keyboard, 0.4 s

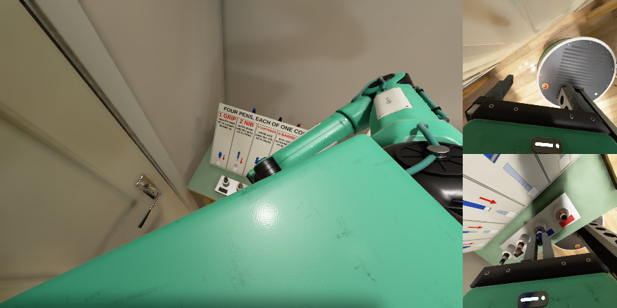R 102 724 250, -5 100 8, 60 9 -79, 11. L -295 971 -122, 0 100 0, 90 0 43, 110. Base. Head -26 60. Camera 1617, 0 87 50, 100 0 0

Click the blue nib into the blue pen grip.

R> r4 x10
